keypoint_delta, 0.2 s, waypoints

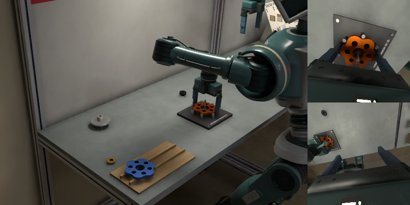R 432 486 1647, 1 100 0, 70 -1 72, 110. L 242 779 1461, -1 100 -1, 72 0 -69, 104. Base. Camera 818, 1 46 89, 100 -3 0

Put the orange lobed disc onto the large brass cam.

R501500500497499500497501500 L500501500493501507507501493 B500500500
